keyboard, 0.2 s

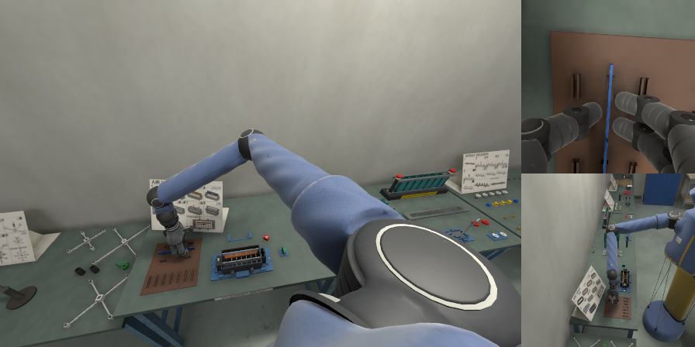R -401 845 493, -1 100 1, 16 1 -99, 12, tips 0 -18 177, 15 17 178, -15 16 178. Base. Camera 875, 0 60 80, 100 0 0

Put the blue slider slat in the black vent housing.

> x10 thumb 0 4 0 index 0 -5 0 middle 0 -4 0
